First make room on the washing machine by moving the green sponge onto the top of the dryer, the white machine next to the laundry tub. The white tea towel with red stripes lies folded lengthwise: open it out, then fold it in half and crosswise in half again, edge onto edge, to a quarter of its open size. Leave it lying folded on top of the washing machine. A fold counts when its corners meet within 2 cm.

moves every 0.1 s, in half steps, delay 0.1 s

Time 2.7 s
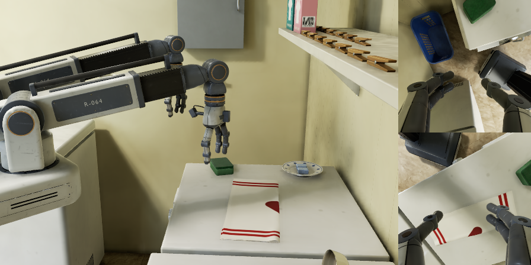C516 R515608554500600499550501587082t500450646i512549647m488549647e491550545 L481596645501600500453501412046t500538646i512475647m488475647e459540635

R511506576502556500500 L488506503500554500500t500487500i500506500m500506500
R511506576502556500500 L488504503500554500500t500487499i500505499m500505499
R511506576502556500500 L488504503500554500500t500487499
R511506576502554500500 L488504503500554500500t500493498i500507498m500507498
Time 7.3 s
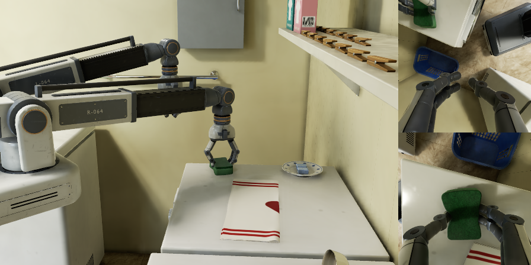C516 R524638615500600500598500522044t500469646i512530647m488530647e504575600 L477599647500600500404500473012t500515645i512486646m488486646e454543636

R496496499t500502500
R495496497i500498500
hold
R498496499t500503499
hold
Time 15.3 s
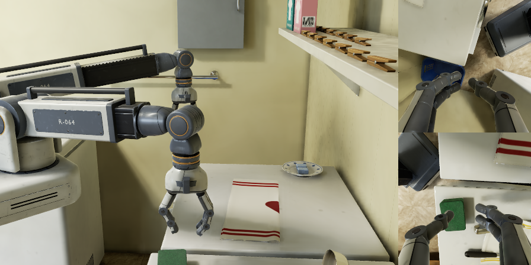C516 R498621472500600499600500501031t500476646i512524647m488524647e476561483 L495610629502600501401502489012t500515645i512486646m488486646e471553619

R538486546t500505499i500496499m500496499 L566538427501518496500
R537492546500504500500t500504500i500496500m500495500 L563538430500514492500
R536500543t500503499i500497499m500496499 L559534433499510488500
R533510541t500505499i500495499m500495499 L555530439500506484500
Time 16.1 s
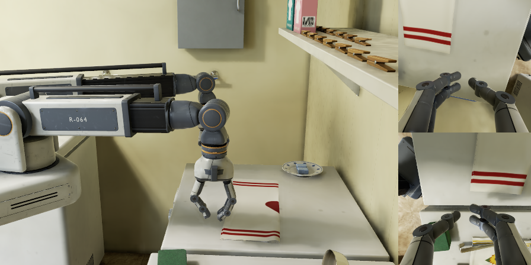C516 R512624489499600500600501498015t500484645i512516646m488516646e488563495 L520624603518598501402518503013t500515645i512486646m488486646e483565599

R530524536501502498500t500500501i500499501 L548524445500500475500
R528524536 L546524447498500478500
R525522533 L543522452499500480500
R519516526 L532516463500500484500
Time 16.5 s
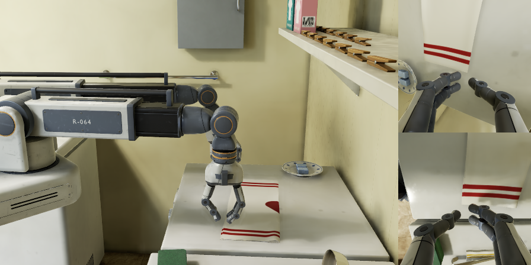C516 R519629496500600500600500497013t500484645i512515647m488515646e494568500 L531629591534594501406534503013t500515645i512486646m488486646e485572590

R512508515500500500500 L520508474501500487500
R504502507 L507502488
hold
hold
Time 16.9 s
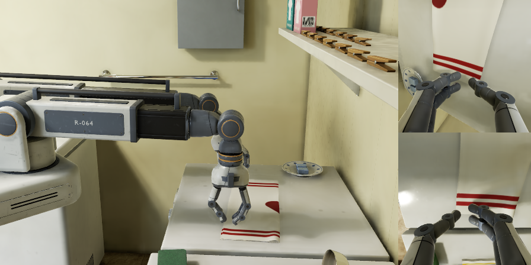C516 R522632500500600500600500497013t500484645i512515647m488515646e497570503 L537632586542591502409542503013t500515645i512486646m488486646e485576584

hold
R498496500
hold
L499496502
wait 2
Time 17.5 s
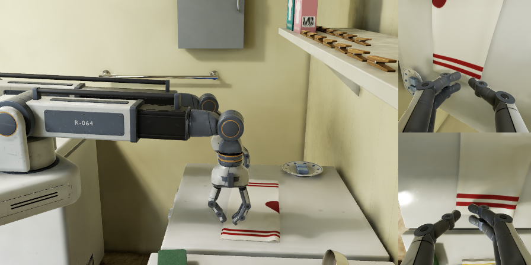C516 R522632500500600500600500497013t500484645i512515647m488515646e497570503 L537632586542591501409542503013t500515645i512486646m488486646e485576585

hold
R499504502500506500500 L496502501502504500500
R500512506500512500500 L498508499504510499500
R501520510500516500500 L497516497508516498500
R501526510500518500500 L497518497507518496500
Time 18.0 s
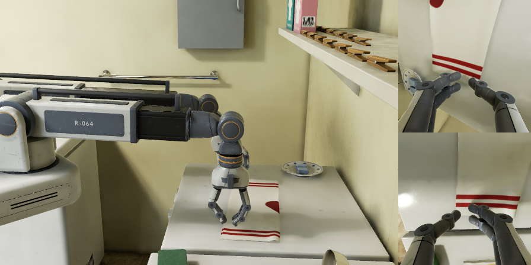C516 R522634501500600500600500493013t500484645i512515647m488515646e497571504 L536633586542591501410542507013t500515645i512486646m488486646e485577585

R500524508500514500500 L498518499505512497500
R499518504 L498514500502506500500
R499510502 L498510500
R498506500 L498508500
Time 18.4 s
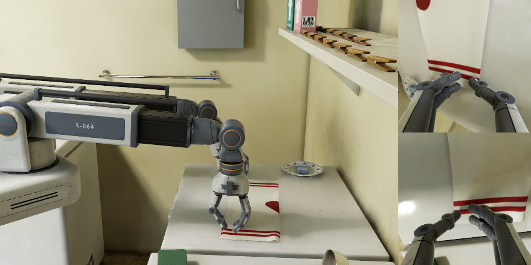C516 R523639502500600500599500484013t500484645i512515647m488515646e498576505 L537638585544590501411543517013t500515645i512486646m488486646e484581584

hold
hold
hold
R498500500 L498500500t500501500
R498502500 L498502500
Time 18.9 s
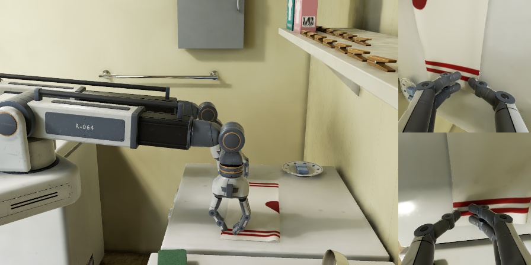C516 R523640502500600500599500484013t500484645i512515647m488515646e498577505 L537639585543590501411543517012t500515645i512486646m488486646e485582584

hold
Lt500503501
L498500500
hold
Lt500504502
R498500500t500499500
R498502500 Lt500505502
hold
Lt500505502
hold
Lt500506502
L496502501
R494500501 L488502501499498504500
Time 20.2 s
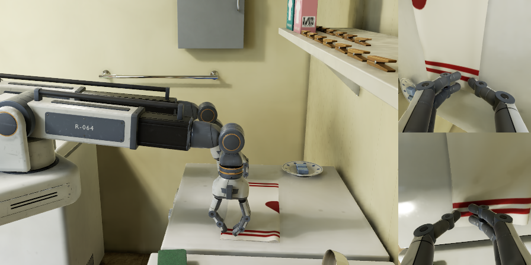C516 R523641502500600500599500484013t500484645i512515647m488514646e498577505 L536639585544590501411543517012t500515645i512486646m488486646e485582584

R488500503500496500500i500501499 L476502504499494511500t500506502
R483500504500490500500 L458502506499490519500t500507502
R477500508500486500500t500499501 L443504510497488528500
R473500509500484500500 L433504511496486534500
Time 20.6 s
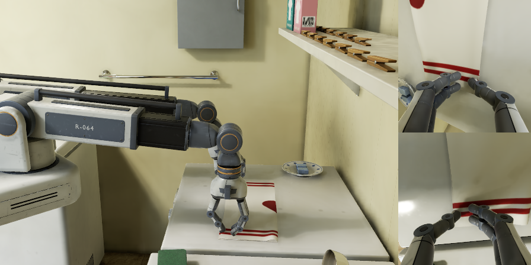C516 R521641503500600500599500487013t500485645i512515646m488515646e496577505 L532639586537593502408537513012t500515645i512486646m488486646e484581584

R473500509500484500500t500498501 L429506512495484536500
R473500509500484500500i500499500 L429506512495484536500t500507502
R475500508500486500500 L435506510496486534500t500507503
R479500507500488500500i500499501m500500501 L451504508496488526500t500507503
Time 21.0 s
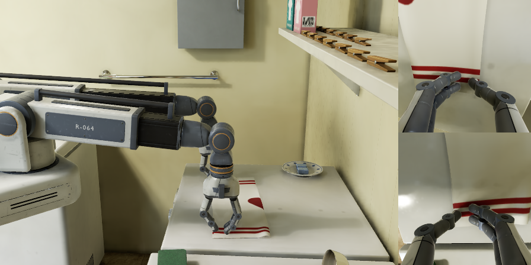C516 R516641504500600500600500499013t500485645i512515646m488515646e490577507 L516640588511599501401511501013t500516645i512486646m488486646e484578587

R484500504500492500500t500497501 L466504504498492517500
L480504503499496511500
hold
Rm500500499
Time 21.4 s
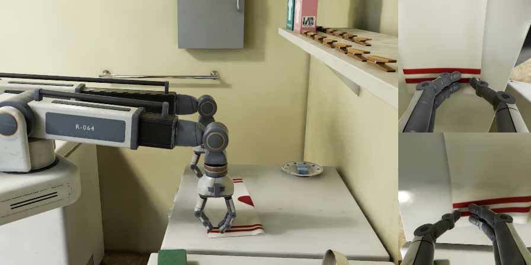C516 R514641505500600500600500504013t500484645i512514647m488515647e489577507 L510640589500600500400500496015t500518646i512486646m488486646e485578588

Lt500504501
hold
Rt500497501 Lt500503501
Ri500501500 L498502500
L498500500t500502501
Rm500500501
hold
Lt500501500
Rt500502501i500496500m500496500 Lt500495500i500503500m500503500
Rt500504500i500495500m500495500 Lt500494499i500504500m500504500
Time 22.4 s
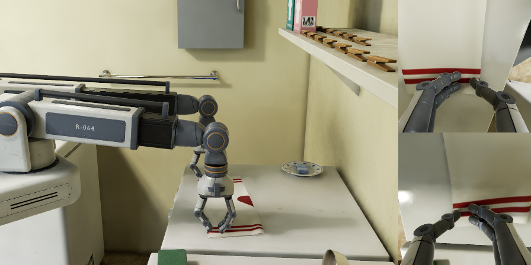C516 R514641505500600500600500504013t500484645i512515647m488514647e489577507 L510640589499600500400499496015t500517646i512486646m488486646e485578588

Rt500505500i500495500m500494500 Lt500494499
Rt500506500i500495500m500494500 Lt500494499i500504500m500504500
Rt500505500i500495500m500494500 Lt500495500i500504500m500504500
Rt500505500i500495500m500494500 Li500504500m500504500
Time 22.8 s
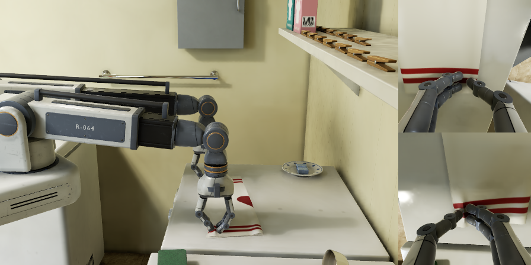C516 R513641505500600500600500504002t500490646i512509647m488508647e489577507 L510640589499600500400499496003t500510645i512490646m488490646e485578588

Rt500505500i500494500m500494500 L498500500t500496500i500504500m500505500
Rt500505500i500494500m500494500 Lt500496500i500505500m500505500
R498502500t500506500i500494500m500494499 Lt500495500i500505500m500505500
Rt500505498i500497499m500495498 Lt500495500i500505500m500505500
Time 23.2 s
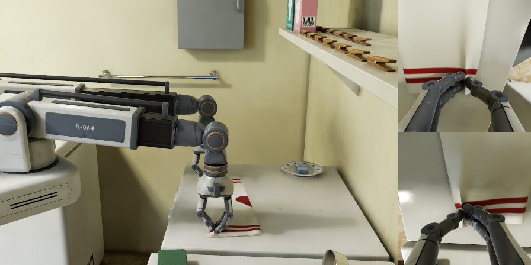C516 R513641505500600500600500504000t500492646i512505647m488505648e489577507 L510640589500600500400500496000t500507646i512493647m488493647e485578588

Rt500509496i500494497m500491496 Lt500500499i500506500m500506500
Rt500509496i500493497 Lt500495498i500504498m500504498
Lt500491496i500507497m500506497
hold
Lm500505498
Ri500494497
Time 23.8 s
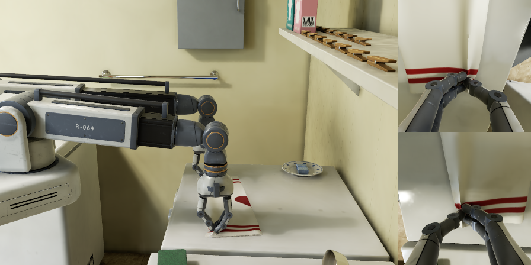C516 R513641505500600500600500504000t500493647i512503647m488504648e489577507 L510640589500600500400500496000t500506646i512496647m488497647e485578588

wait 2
R500498500 L500496502
R502492501 L502490501
R504480501 L504480501
R504468501 L504472501t500495498
R504462499 L504466501
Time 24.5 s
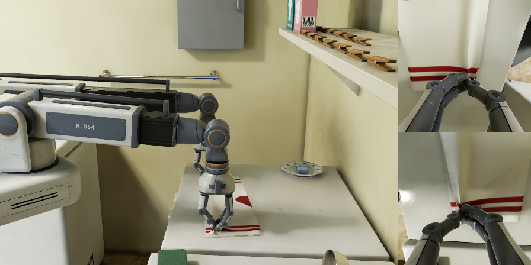C516 R514638505500600500600500504000t500493647i512503647m488504648e489576507 L511638589500600500400500496000t500503645i512497647m488498647e485576588

R504464501 L504468501
R502472501 L502474500
R500480502 L500482500
hold
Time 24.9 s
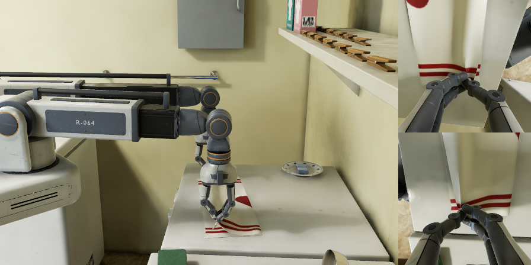C516 R515632505500600500600500504000t500494646i512503647m488501647e490570508 L512632589500600500400500496000t500503645i512497647m488498647e486571588

hold
R498496499
hold
hold
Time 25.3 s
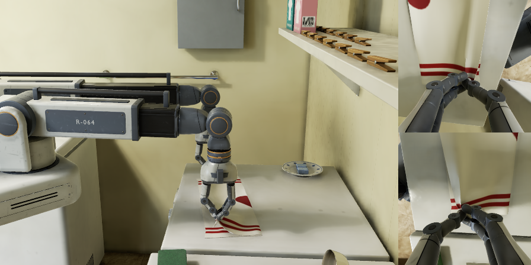C516 R515632505500600500600500504000t500494646i512503647m488501647e490570508 L512632589500600500400500496000t500503645i512497647m488498647e486571588

R498498500
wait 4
R506484500 L506484500500500494500
R519466501 L519466501501500487500
R535444501 L533444502501500479500
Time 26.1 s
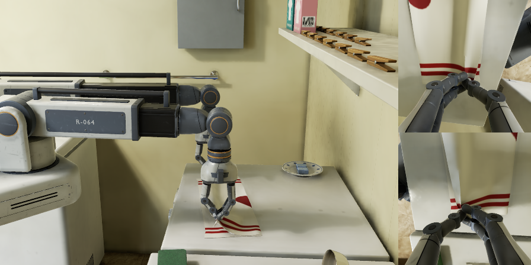C516 R516631505500600500600500504000t500494646i512503647m488501647e491569507 L512631589501600500400501496000t500503645i512497647m488498647e486570588

R546426503 L544426503501500473500
R555414505500500498500 L552414503502500467500
R559408506 L557410504501500465500
R564408507500500494500 L560410508503500462500
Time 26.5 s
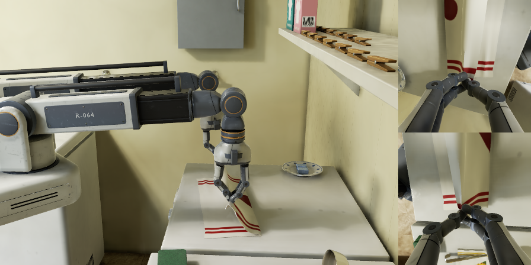C516 R526617506500600500600500504000t500494646i512503647m488501647e500558508 L522617590519598501402519496000t500503645i512497647m488498647e485559588

R565410510499500488500 L561412513502500460500
R564414517499500482500 L562414515504500458500
R565414519499500480500 L565416519504500458500
R567416518500500477500 L564420517503500456500
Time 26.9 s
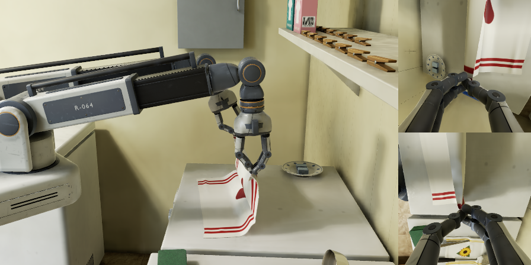C516 R540599508508600500600492504000t500495646i512503647m488501647e510543510 L536599592545589503411545497000t500503645i512497647m488498647e483548589

R566420516499500473500 L564422517503498454500
R563426513498500468500 L563428511504498450500
R560430508499500463500 L562434507503500448500t500502500i500499500m500498500
R559434504500500459500 L559440504503500448500
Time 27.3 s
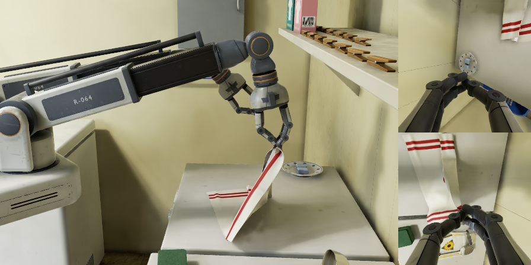C516 R554583511526597499597474504000t500495646i512503647m488501647e514530513 L551583595571570505430571498000t500503645i512497647m488498647e482544591

R556440502500500459500 L557446504504500450500i500499500m500499500
R542456502500500467500 L542460502502500460500t500501500
R521474503499500482500 L523476500502500477500t500499500i500501500m500501500
R492502500500500502500 L492504500500500502500i500501500
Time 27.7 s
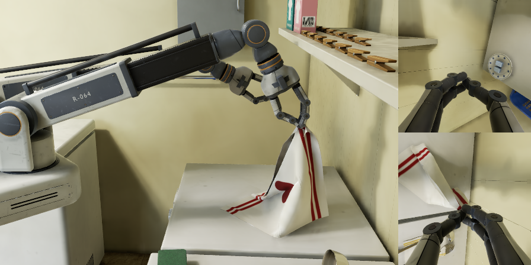C516 R567571512550587499587450504000t500495646i512503647m488501647e512526513 L563571596590543506457590500000t500504645i512496647m488496646e483549591

R467528498501500518500 L465526499499500527500i500501499
R444546498501500535500 L442540498497500544500t500501500i500500499
R429552497501498543500 L429548497495500553500m500500499
R423556497501498543500 L421554497495500555500t500501500
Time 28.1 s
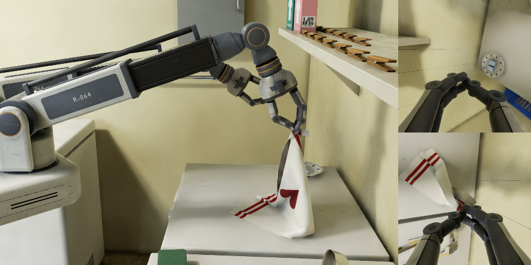C516 R560577512537593499593463504000t500495646i512503647m488501647e513529513 L556578596580559506441581499000t500504645i512496646m488497647e481545591

R419562498500500539500 L419558498497500554500t500499500i500501500m500501500
R421568497500500533500 L421566497496500550500t500498500i500502500m500501500
R423574499500500525500 L425572496497500546500
R425578498501500520500 L427578498497500544500t500501500i500501500m500500499
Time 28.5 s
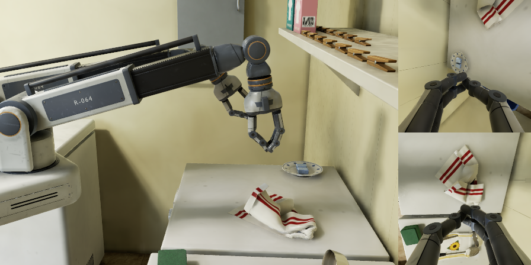C516 R545590511514599500599486504000t500495646i512501646m488501647e512535512 L541590595558582504418558497000t500504645i512496647m488497647e481544591

R425578498500500516500t500499500i500503501m500503500 L427578498496500542500i500500499m500499500
R427576496501500512500 L429576497498500540500
R427574498500500508500i500503500 L429574497497500536500t500500499m500501500
R427572498 L431570497498500532500t500499500i500501500
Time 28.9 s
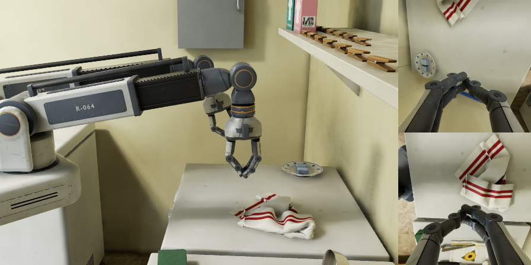C516 R530607510503600500600497504000t500495646i512502647m488503647e503549512 L526607595531595502405531496000t500504645i512496646m488496646e482552591

R427570498t500501500i500501500 L430570499497500530500t500499499
R429568497500500502500t500501499m500499499 L433568496499502529500i500502499m500501499
R434566498 L435566498498500525500t500499500i500501500
R442560498 L444560498499500519500t500499500
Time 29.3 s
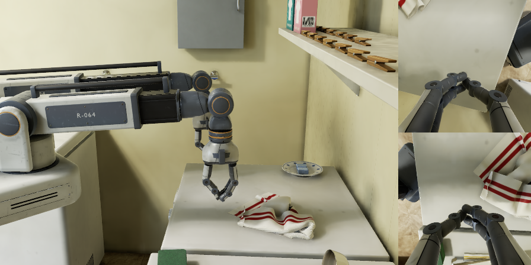C516 R515622510500600500600500504000t500495646i512503646m488504647e490562511 L511622594510599501401510496000t500504644i512496646m488497646e480563592

R450552498t500501500i500499500 L451552500499500513500i500501500
R458542498t500502500m500499500 L458544498
R467536498 L467536498
R475526500t500501500i500501500 L475526500
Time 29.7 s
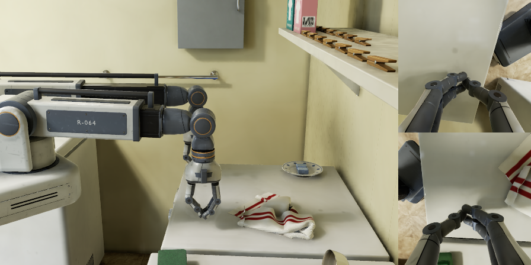C516 R504635509500600500600500504000t500495646i512503647m488504646e478573511 L500635593500600500400500496000t500504645i512496647m488497646e474574591

R484516500t500500499m500499500 L484516500m500501500
R490506501m500499500 L490508501m500501500
Lm500501500
Rt500501500i500499500 Lt500500499m500500499
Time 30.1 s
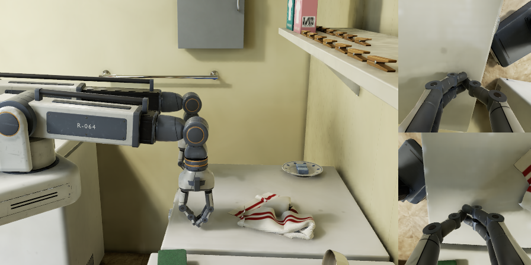C516 R501639509500600500600500504000t500495645i512503646m488504647e476575511 L497639593500600500400500496000t500504645i512496647m488496646e472576591

Rt500502499m500499499 Lm500500499
hold
Rt500501500 Lt500499500m500501500
Rt500501500 Li500501499
hold
Rt500501499i500501500m500499500
hold
hold
Ri500500499
hold
Rt500502499
Ri500499500m500498499
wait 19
Rt500501499
hold
hold
Rt500502499 Lm500500499
Li500501500m500500499
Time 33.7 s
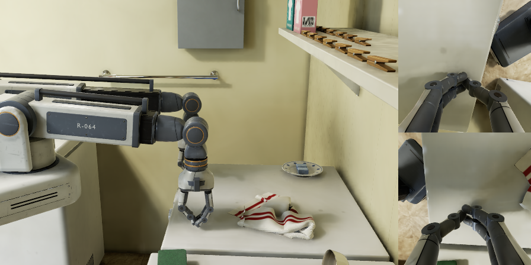C516 R501639509500600500600500505000t500495645i512503646m488503646e476575511 L497639593500600500400500496000t500504644i512496646m488496646e472577591

Lt500500499m500501500
R500490500t500500499i500502500m500500499 Lm500501500
R504480501t500492501i500509501m500508501
R511460501t500483501i500516501m500515501
R517440504t500481501i500519501m500519501
R530428505500502500500t500487500 Lt500499500
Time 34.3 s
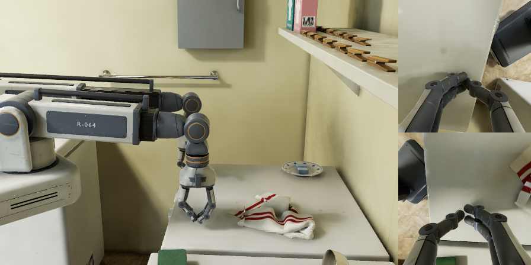C516 R503633509500600500600500504010t500485646i512512647m488512647e478569511 L497639593500600500400500496000t500505644i512497646m488497646e472577591

R543426506500504500500
R560430508500508500500t500499500i500503500
R573434510500510500500
R582440512500512500500
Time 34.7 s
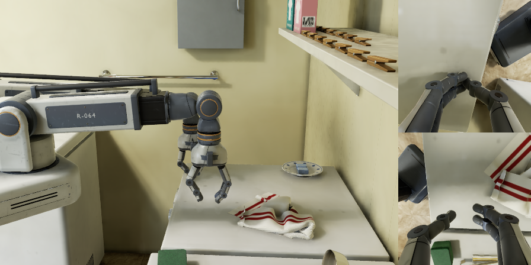C516 R513619511500600500600500500030t500476645i512523647m488523647e491558512 L497639593500600500400500496000t500505644i512497646m488497646e472577591

R580444513500512500500
R566452510500508498500
R547466507500506498500
R526478504
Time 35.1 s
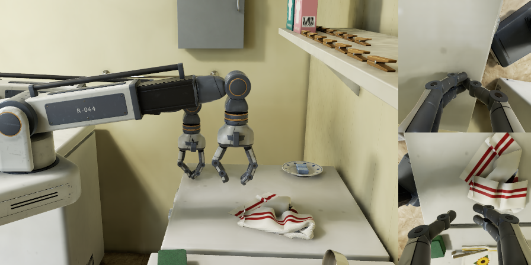C516 R528609513500600500600500494030t500476645i512523647m488523647e503551514 L497639593500600500400500496000t500505644i512497646m488497646e472577591

R509490502
R500496502
hold
hold
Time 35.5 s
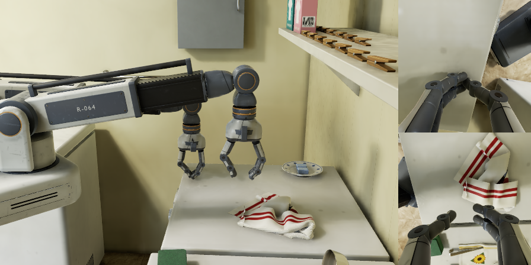C516 R532607514500600500600500492030t500476645i512523647m488523647e507549514 L497639593500600500400500496000t500505644i512497646m488497646e472577591

R499496511
R503496526
R506496548
R508498564
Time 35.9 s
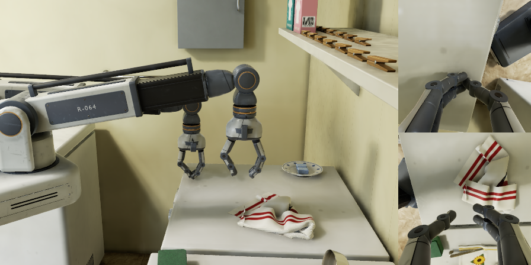C516 R532607519500600500600500492030t500476645i512523647m488523647e507549519 L497639593500600500400500496000t500505644i512497646m488497646e472577591

R509498574
R509498578
R511496578
R510496572
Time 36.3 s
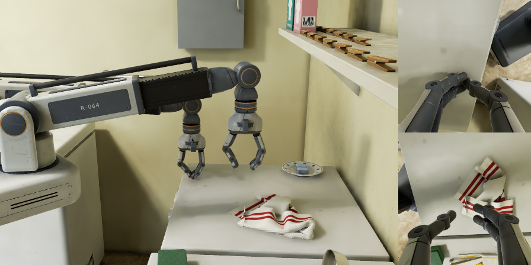C516 R535607535500600499600500492030t500476645i512523647m488523647e510549532 L497639593500600500400500496000t500505644i512497646m488497646e472577591

R506496556
R503498536
R500496516
R500496506
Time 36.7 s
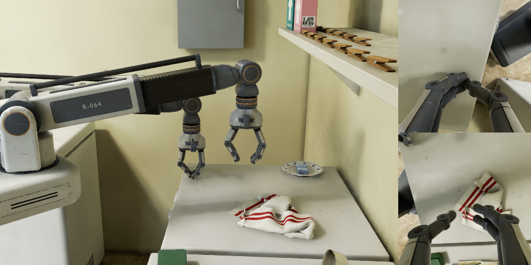C516 R536607543500600500600500492030t500476645i512523647m488523647e512549538 L497639593500600500400500496000t500505644i512497646m488497646e472577591

hold
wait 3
R496496499
hold
hold
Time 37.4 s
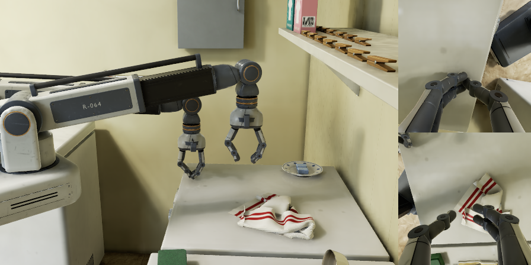C516 R536607543500600500600500492030t500476645i512523647m488523647e512549539 L497639593500600500400500496000t500505644i512497646m488497646e472577591

R498498499
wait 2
R498504500500492500500t500505500i500494500m500495500 L496490507t500501500i500499500m500499500
R500512500500482500500 L493482514t500507501i500493500m500493501
R501526498500468500500t500505500m500494500 L490472525t500514501i500487500m500486501
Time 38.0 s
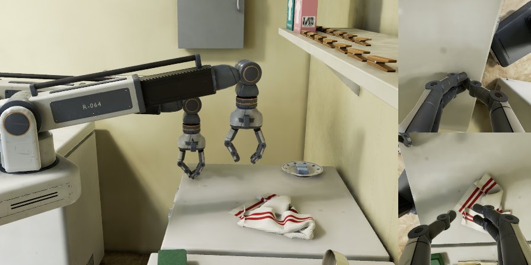C516 R536607543500600500600500494028t500477645i512522647m488522647e512550539 L497638594500600500400500496000t500505644i512497646m488497646e472576592

R501536498500454500500t500501500i500499500m500499500 L487464536t500515501i500485501m500485501
R503544497500446500500t500504499i500496499m500496499 L484456543t500510500
R503546497500444500500t500503500i500497500m500497500 L482454544i500495500m500495500
R503548497500444498500t500503499i500497499m500497499 L483454546t500501500
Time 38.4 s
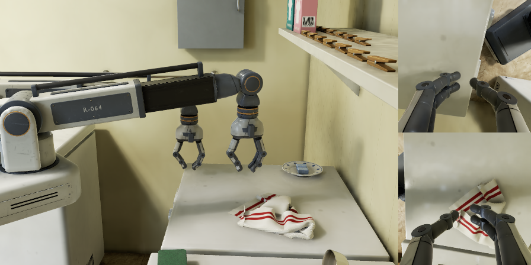C516 R537615543500600500597500524019t500481645i512518647m488518647e513556538 L495632601500600500400500496019t500519645i512483647m488483647e470570598

R503548497500446498500t500504499i500496499m500496499 L483454548
R501546498500452500500t500500501i500499500m500499500 L481456556
R501544498500462500500t500499501i500501501 L477458566t500499500m500501500
R500544498502476500500m500501501 L474462577
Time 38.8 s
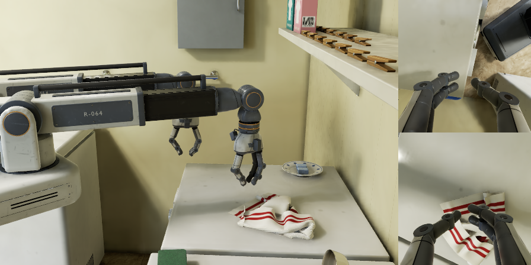C516 R538626542500600500581500559011t500485645i512513646m488514646e514565538 L492623611500600500400500496021t500520645i512482646m488481647e467563606

R498542500502486500500i500501500 L474464583
R498538500500490500500 L474466585
R498534500500492498500 L473470581
R498530499 L475476570500500500500
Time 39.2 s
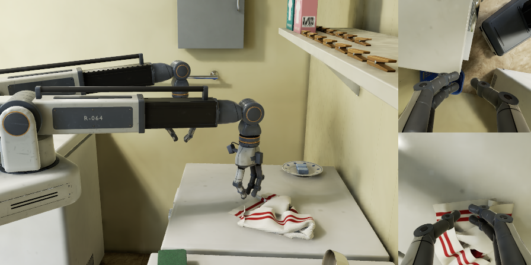C516 R539635542500600500572500569014t500484646i512515647m488515647e514573538 L487616628500600500400500496020t500519645i512482646m488482647e462557620

R498524499500498500500 L477482557
R498516499 L482488542
R498508500 L488494526
R498502500 L493496512
